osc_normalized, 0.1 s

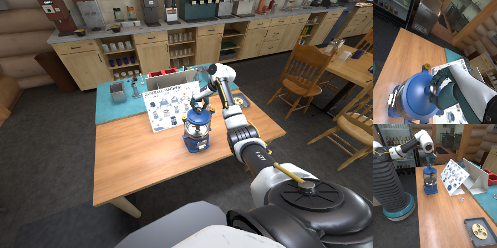R 560 -346 317, 0 -1 -100, 48 88 -1, 22, tips 13 30 123, 24 67 125, 6 65 124, -10 40 62, -21 40 56. Base. Head -25 48. Camera 64 -39 839, 61 -28 -75, -42 -91 0

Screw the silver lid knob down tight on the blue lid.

[-0.002, 0.001, 0.000, -0.003, -0.007, -0.314, 0.87, 0.000, -0.020, 0.013, 0.000, 0.010, 0.006, 0.001, 0.011, 0.012, 0.000, 0.000, 0.000, 0.000, 0.000, 0.000, 0.000, 0.000, 0.000, 0.000, 0.000]
